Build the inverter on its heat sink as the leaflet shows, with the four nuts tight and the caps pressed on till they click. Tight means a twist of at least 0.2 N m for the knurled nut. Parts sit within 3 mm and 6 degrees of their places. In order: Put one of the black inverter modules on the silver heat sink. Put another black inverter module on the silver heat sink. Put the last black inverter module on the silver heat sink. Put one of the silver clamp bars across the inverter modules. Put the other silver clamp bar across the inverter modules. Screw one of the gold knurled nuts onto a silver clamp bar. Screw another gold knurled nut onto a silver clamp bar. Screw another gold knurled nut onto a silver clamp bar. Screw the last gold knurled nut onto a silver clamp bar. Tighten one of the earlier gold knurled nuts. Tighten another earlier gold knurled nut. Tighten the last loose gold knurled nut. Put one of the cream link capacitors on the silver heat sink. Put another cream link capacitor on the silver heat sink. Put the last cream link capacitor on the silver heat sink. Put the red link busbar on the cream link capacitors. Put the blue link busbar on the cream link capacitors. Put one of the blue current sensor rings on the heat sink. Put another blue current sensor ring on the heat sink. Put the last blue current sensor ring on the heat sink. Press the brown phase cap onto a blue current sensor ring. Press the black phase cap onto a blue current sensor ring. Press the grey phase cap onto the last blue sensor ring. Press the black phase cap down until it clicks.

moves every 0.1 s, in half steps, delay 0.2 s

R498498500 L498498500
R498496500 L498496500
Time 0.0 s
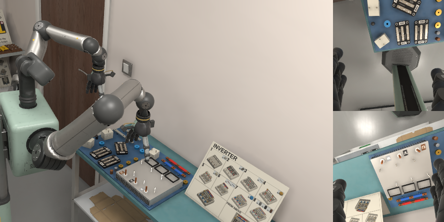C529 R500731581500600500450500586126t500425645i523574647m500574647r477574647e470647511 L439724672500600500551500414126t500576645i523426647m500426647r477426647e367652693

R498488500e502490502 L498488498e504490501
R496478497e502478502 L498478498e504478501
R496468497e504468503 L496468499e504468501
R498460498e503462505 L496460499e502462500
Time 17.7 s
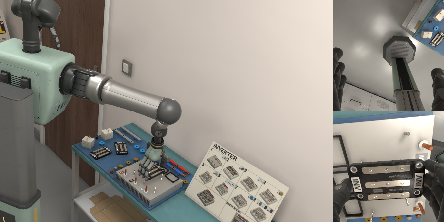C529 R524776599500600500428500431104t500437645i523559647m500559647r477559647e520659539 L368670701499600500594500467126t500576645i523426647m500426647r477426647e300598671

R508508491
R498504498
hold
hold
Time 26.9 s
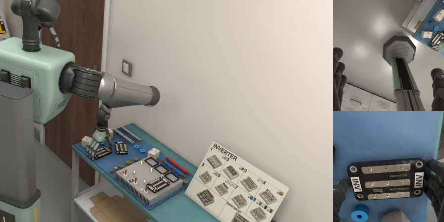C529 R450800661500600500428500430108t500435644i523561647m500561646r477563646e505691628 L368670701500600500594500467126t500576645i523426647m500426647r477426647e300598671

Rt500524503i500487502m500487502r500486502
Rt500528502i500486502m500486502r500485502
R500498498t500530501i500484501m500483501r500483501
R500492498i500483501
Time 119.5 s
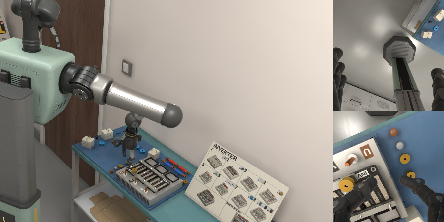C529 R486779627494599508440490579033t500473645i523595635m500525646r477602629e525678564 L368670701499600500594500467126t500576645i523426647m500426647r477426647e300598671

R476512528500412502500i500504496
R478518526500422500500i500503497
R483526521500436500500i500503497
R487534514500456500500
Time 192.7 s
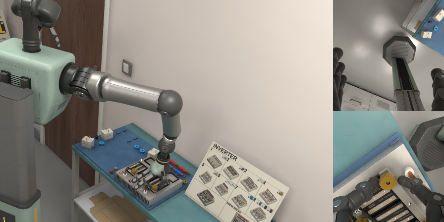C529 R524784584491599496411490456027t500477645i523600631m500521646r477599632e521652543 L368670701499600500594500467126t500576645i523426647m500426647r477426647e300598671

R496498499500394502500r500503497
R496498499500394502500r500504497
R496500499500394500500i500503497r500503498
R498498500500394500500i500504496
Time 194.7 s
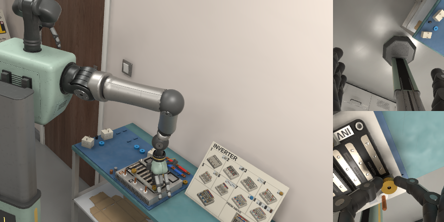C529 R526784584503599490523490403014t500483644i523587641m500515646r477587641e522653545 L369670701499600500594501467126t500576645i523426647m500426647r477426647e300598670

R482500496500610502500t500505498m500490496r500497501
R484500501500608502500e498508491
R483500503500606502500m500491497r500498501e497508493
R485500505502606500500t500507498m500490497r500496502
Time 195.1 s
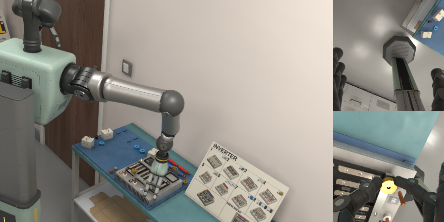C529 R526784583495599491446490417015t500482644i523585643m500515645r477582643e522653544 L369670701499600500594501467126t500576645i523426647m500426647r477426647e300598671

R486500507502608500500t500508497m500488495
R490500510502608500500m500487495r500498501
R491500513502606500500m500488495r500499500
R493498513502608498500r500499500
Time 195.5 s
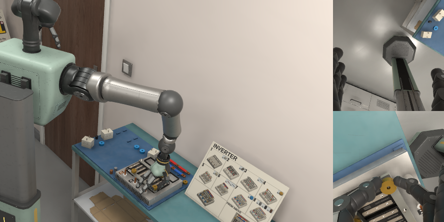C529 R525784582490599497402490481015t500482644i523584643m500515645r477579645e521651542 L368670701499600500594500467126t500576645i523426647m500426647r477426647e300598671

R497500514504608499500m500487495r500499500
R499500514504608499500e491498482
R502498513502608498500
R504498511502610498500
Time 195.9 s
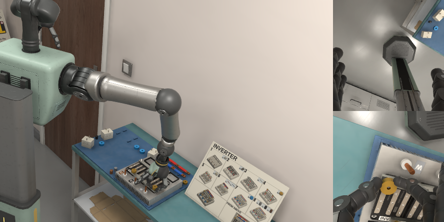C529 R523784582491600505418490556015t500482644i523584643m500515645r477578645e519649539 L368670701500600500594500467126t500576645i523426647m500426647r477426647e300598671

R506500509503610496500
R509500508503608496500
R511498506502610498500
R511500504500608498500t500509497m500486495e497506493
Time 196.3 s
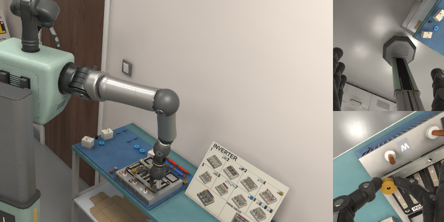C529 R523784584498600510485490598015t500482644i523584643m500515645r477578645e518649537 L368670701500600500594500467126t500576645i523426647m500426647r477426647e300598671

R512500500501610496500e497510493
R511500498501608496500e499510496
R509500494500608498500m500487495e500510498
R508500491500604498500t500508497m500489495
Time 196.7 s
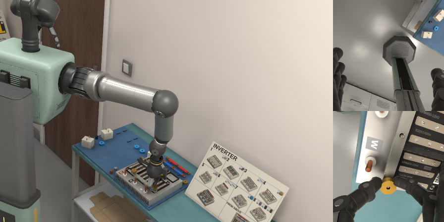C529 R523784585506599508559490580015t500482644i523584643m500514645r477578645e517650536 L368670701500600500594500467126t500576645i523426647m500426647r477426647e300598671

R506500491498564500500m500489496
R504500489498524500500t500507498m500490496
hold
hold
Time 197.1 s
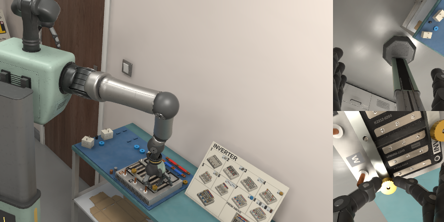C529 R524784586509599505590490543015t500482644i523585643m500514645r477578645e518652536 L368670701499600500594500467126t500576645i523426647m500426647r477426647e300598671

Rt500505498i500503498m500493497
Rt500502499i500501499m500497499
Rt500499500i500501500m500499500
Rm500501500
Rt500499500i500502499
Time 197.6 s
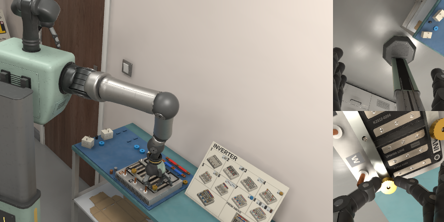C529 R524784585509599505590490543017t500481644i523583644m500516646r477578645e518652536 L368670701500600500594500467126t500576645i523426647m500426647r477426647e300598671

Rt500499500
Rt500497500i500502499m500502500r500503499
Ri500502499m500502499
Rm500502499
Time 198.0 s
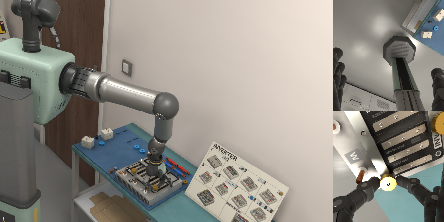C529 R525785584509599504590490542023t500478645i523585642m500518646r477578645e518652536 L368670701499600500594500467126t500576645i523426647m500426647r477426647e300598671

Ri500503498r500504498
Ri500507495m500502501r500512493
Ri500512491m500502501r500514492
Ri500510493r500513491
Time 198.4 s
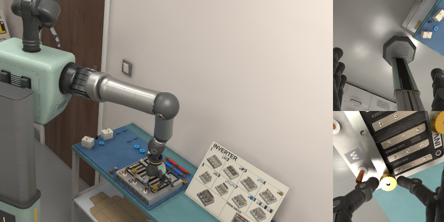C529 R524785584509599504590490542026t500476645i523587641m500520645r477585642e518652536 L368670701499600500594500467126t500576645i523426647m500426647r477426647e300598671

R498494500r500510492
R498490500i500509492r500504496
R500478500i500507494r500504497
R505468505498496500500t500498500m500503500
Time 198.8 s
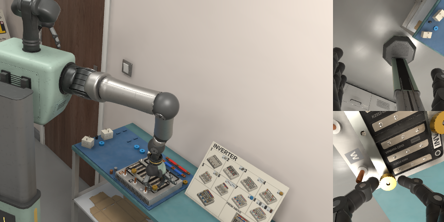C529 R524784584509599504590490542028t500476645i523597634m500522646r477595635e517651535 L368670701499600500594500467126t500576645i523426647m500426647r477426647e300598671

R517466516496484497500r500505496
R535470530496472497500t500498500i500501499r500504496
R552484543493460496500r500504496
R565496554491452494500
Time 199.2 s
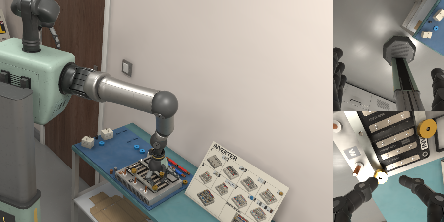C529 R529777588510599504584489553032t500475645i523602630m500524646r477599632e517650534 L368670701500600500594500467126t500576645i523426647m500426647r477426647e300598671

R572504559491448492500r500502498
R573510562493444493500
R570514559494444491500
R568518557494446489500r500505495
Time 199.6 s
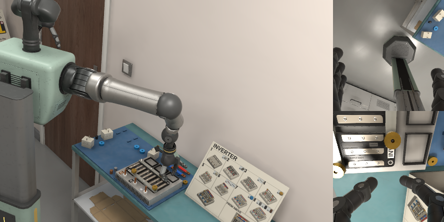C529 R545778601514599503557490582033t500474645i523603629m500524646r477598634e522657544 L369670701499600500594501467126t500576645i523426647m500426647r477426647e300598671

R567524554496448489500
R561526551498452489500
R547530538500462492500
R531530527499474494500
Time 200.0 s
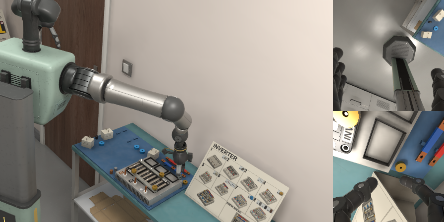C529 R560783613520598506520490597033t500474645i523603629m500524646r477598633e525665555 L368670701499600500594500467126t500576645i523426647m500426647r477426647e300598671

R516526513501486496500
R504518503
R498508498500500498500
hold
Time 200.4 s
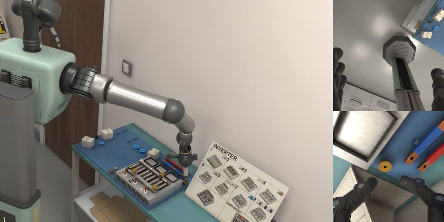C529 R565790617521597509508490599033t500474645i523603629m500525646r477598633e526669559 L368670701499600500594500467126t500576645i523426647m500426647r477426647e300598671

hold
hold
R496508499
R494518499
R494528499
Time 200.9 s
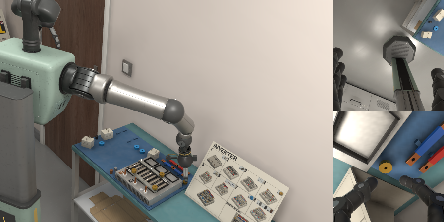C529 R565790617522597509508490599033t500474645i523603629m500525646r477598633e526670560 L368670701499600500594500467126t500576645i523426647m500426647r477426647e300598671

R496534499
R496528497
R496516497
R496506497
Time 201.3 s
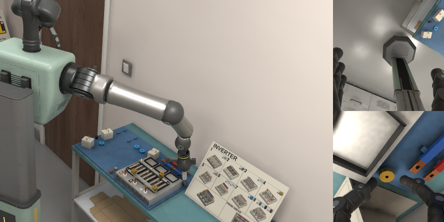C529 R564797617522597508508490599033t500474645i523603629m500525646r477598633e526674563 L368670701499600500594500467126t500576645i523426647m500426647r477426647e300598671

hold
Rt500501500m500499500
Rt500504500m500496500
Rt500508500m500492500
Rt500504500m500496500
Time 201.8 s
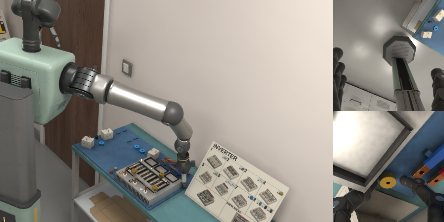C529 R564799617522597508508490599032t500475644i523603629m500524646r477598633e526674563 L368670701499600500594500467126t500576645i523426647m500426647r477426647e300598671

Rt500504500m500496500
Rt500499500m500499500
Rt500509497i500497502m500485495r500503497
Rt500519493i500494505m500472487r500501500
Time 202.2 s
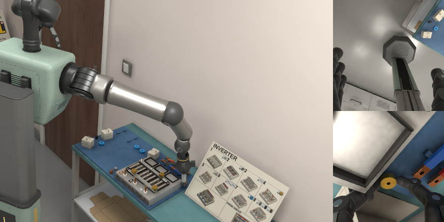C529 R564799617522597508508490599022t500479645i523603629m500519646r477598633e526674563 L368670701499600500594500467126t500576645i523426647m500426647r477426647e300598671

Rt500526488i500494505m500464480r500497502
Ri500494505m500466481r500495504
Rt500523489i500494505m500468483r500494505
R498494500t500517493i500493505m500477489r500493505
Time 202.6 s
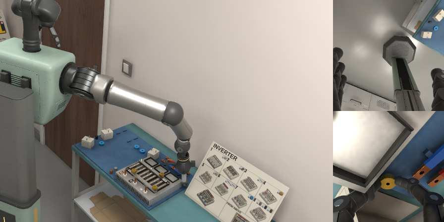C529 R564799617522597508508490599016t500481644i523597634m500515645r477596635e526674563 L368670701499600500594500467126t500576645i523426647m500426647r477426647e300598671

R498486500t500511496i500493504m500485494r500494504
R496472499i500493504
R496462499i500493504m500484494r500496502
R496462499i500493504
